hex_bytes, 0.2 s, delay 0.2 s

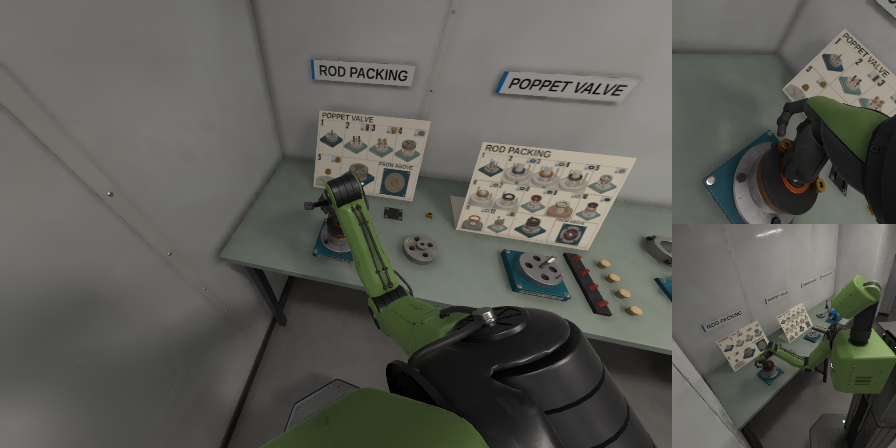R -16 522 490, -1 100 2, -16 -2 99, 6, tips 6 32 106, 29 61 108, 7 45 69, -10 42 62. Base. Head -26 49. Camera 629, 0 75 66, 100 0 0

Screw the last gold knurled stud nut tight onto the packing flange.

800800800800800800FFF81E7FB8027F67EF7FA800800800800800800800800800800800
